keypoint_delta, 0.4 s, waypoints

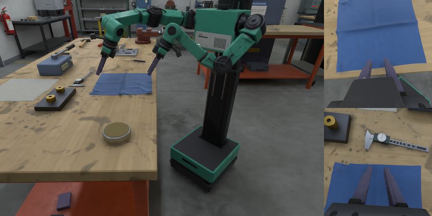R -316 335 964, -45 89 -1, -3 0 100, 30. L -58 337 973, -49 87 -2, -3 0 100, 30. Camera 1280, 1 49 87, 100 -1 0

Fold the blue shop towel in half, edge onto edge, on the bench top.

R502551498487491496485491496 L496547504499500498502500498
